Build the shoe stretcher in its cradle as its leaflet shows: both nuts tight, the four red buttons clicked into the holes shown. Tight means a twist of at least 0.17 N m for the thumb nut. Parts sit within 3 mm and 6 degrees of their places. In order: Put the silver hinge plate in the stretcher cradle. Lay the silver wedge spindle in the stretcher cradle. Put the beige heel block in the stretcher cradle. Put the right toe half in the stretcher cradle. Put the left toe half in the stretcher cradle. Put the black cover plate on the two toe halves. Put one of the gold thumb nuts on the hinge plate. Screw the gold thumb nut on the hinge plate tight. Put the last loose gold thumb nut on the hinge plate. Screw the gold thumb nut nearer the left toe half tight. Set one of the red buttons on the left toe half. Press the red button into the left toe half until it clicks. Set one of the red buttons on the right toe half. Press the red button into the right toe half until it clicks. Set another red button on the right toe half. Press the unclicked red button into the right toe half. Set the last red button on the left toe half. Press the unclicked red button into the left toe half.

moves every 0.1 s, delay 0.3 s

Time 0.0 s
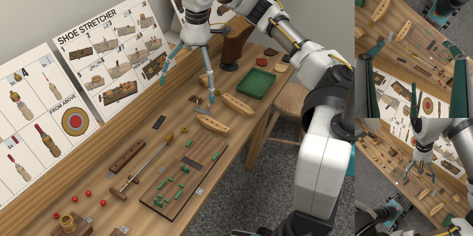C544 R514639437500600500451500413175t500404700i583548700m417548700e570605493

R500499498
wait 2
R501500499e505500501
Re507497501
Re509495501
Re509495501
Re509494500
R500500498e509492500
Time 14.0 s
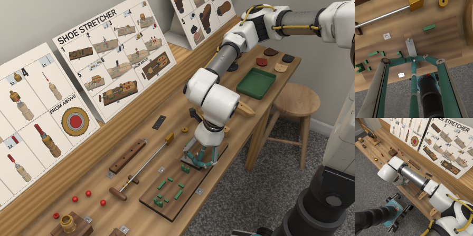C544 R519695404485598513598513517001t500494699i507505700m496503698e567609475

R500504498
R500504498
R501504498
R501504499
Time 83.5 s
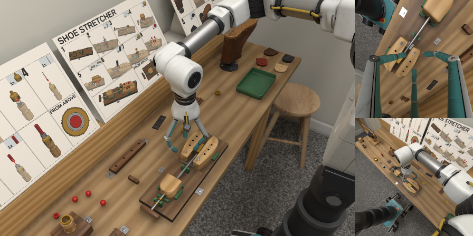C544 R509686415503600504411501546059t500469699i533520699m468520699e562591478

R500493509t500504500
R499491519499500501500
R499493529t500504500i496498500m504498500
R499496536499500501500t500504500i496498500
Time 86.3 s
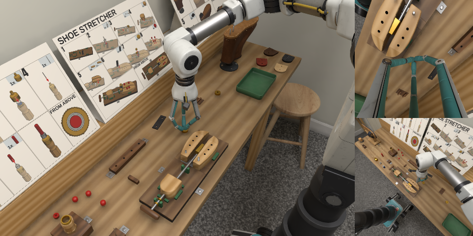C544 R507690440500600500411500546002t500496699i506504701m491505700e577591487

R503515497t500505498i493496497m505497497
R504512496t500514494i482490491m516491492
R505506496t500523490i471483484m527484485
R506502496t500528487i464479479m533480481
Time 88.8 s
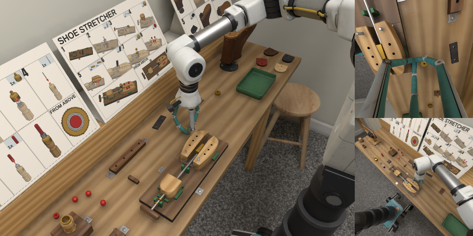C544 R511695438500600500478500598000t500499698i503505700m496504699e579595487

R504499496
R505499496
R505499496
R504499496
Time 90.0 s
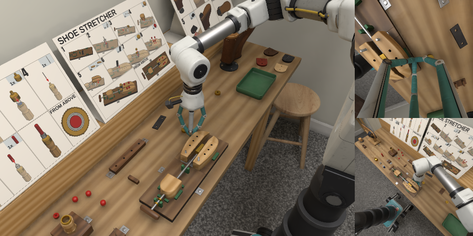C544 R513695436500600500507500600000t500499698i503505700m496504699e581597487

R502499498
R503499497
R504499497
R503499497
R502499497
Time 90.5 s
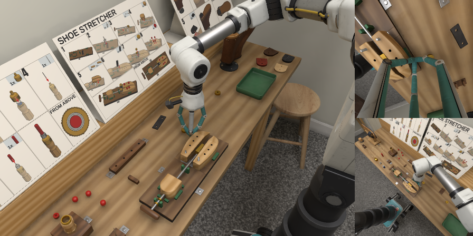C544 R513695436500600500507500600000t500499698i503505700m496504699e581597487

R501499498
hold
hold
R497496501t500528485i461475474m537476476
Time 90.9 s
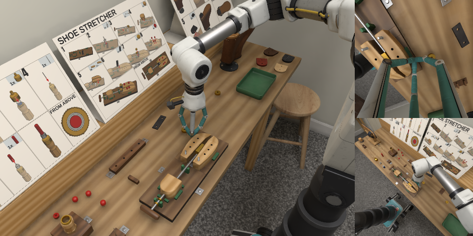C544 R514695435500600500507500600000t500499698i503505700m496504699e582597487

R494493503t500508494i483487488m516488489
R489486507t500483501i509503498m491503499
R487482509t500475502i519509500m481509501
R487480509t500479503
R489482507
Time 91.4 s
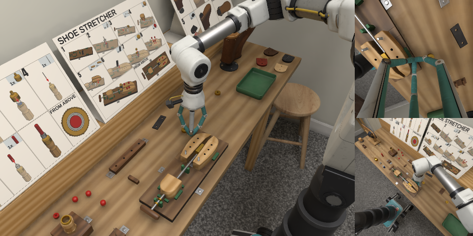C544 R513694436500600500507500600000t500497697i504503699m496503698e581597487

R493488504
hold
hold
hold
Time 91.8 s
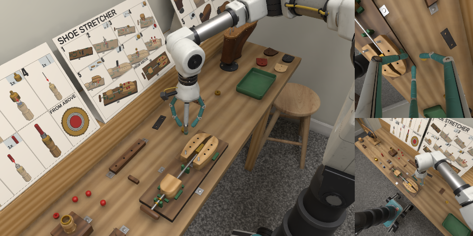C544 R509688439500600500507500600039t500474700i522513699m477513700e580594488

R495495502500493500500t500499500i501501500m499501500
R489493508500485500500
R477496518500470500500i501501500
R467503526501456500500
R459508532501446500500
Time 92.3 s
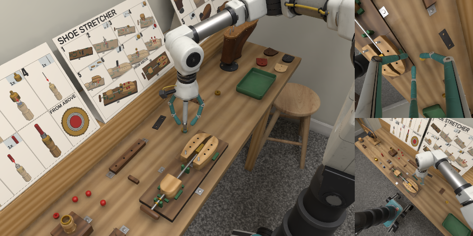C544 R509688439500600500506500600039t500474700i522513699m477513700e580593488

R456511535500442500500
R455511536500441500500
R458513535500443501500
R468514527501455501500
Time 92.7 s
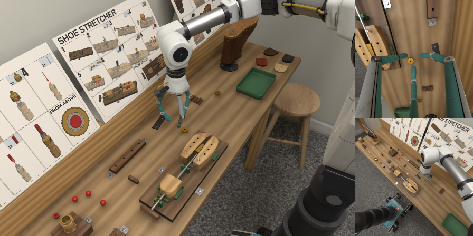C544 R499688447500600500463500593042t500473700i523514699m476514700e575592486

R480515517501470501500
R491511508501484501500
hold
hold
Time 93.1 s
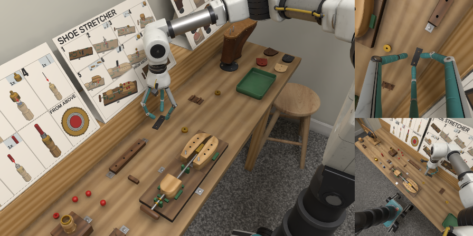C544 R484692459501600500415501553042t500473700i523514699m476514700e567594480

hold
hold
hold
R502507499
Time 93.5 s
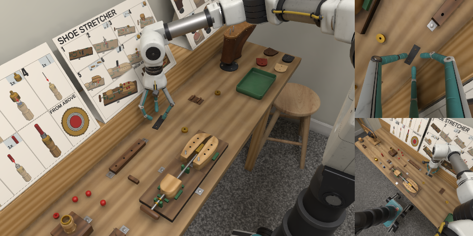C544 R482695461500600500408500540042t500473700i523514699m476514700e565596479

R503514499
R503520499
R502519499
R501513499
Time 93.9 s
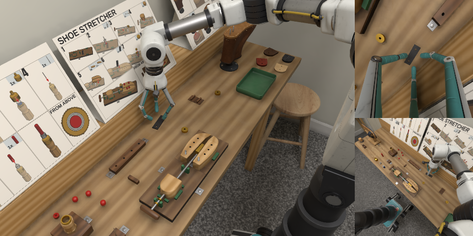C544 R482697461500600500408500540042t500473700i523514699m476514700e565596479

hold
hold
hold
hold
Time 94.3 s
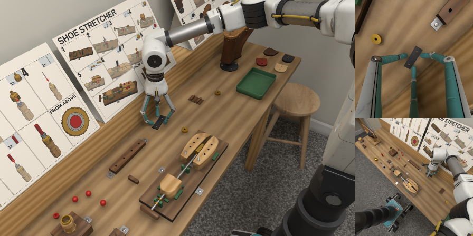C544 R483703461500600500408500540042t500473700i523514699m476514700e565599478

Rt500505500i496497500m505497500
hold
Rt500505500i496497500m505497500
Rt500505500i496498500m505497500
Rt500506500i496498500m505497500
Rt500501500i496497500m505497500
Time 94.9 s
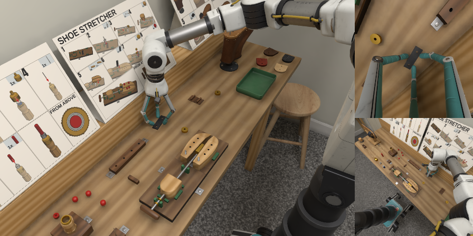C544 R483703461500600500408500540034t500477700i521512699m480512700e565600478

Ri496497500m505496499
Rt500499499i496497500m505496499
Ri495497500m505496500
Ri495497500m500499500
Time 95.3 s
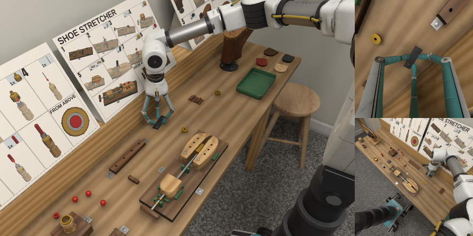C544 R483703461500600500408500540026t500480700i517510700m484510700e565600478

Ri495497500
Ri495496499
Ri495496499
Ri495495499
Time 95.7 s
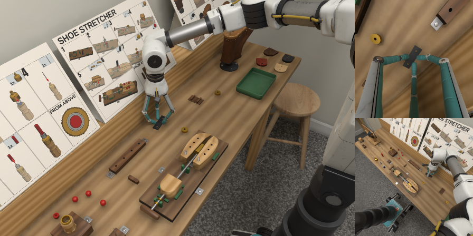C544 R483703461500600500408500540021t500478699i512508700m488508700e565600478

hold
R505500500i496495500
R511500501i496495499
R518501503t500499500i495495499
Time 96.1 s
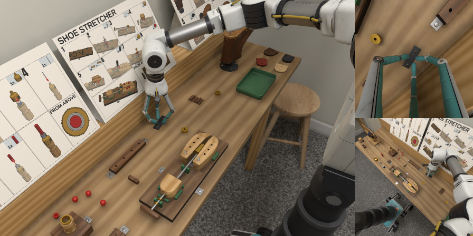C544 R483703461500600500408500540019t500478699i508507700m487508700e565600478

R522501503t500503499i495495497m506497498
R521501503t500508498i490492495m511494496
R518501502t500509498i490492495m511494496
R512501501
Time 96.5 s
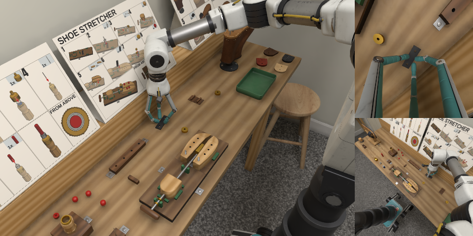C544 R484703461500600500408500540018t500478699i506506700m487508700e567599479

hold
hold
hold
Ri493491496m505495498
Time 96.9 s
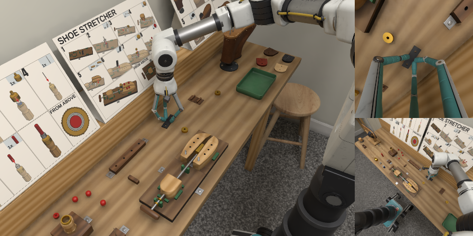C544 R491703463500600500408499540012t500480698i503506699m493506698e572599482

Rt500503499i500495498m500498499
Rt500496501i513503500m489504501
Rt500491501i522508500m482508501
Rt500489502i523509501m482509502
Rt500488502m490506501
Rt500496500i505503500
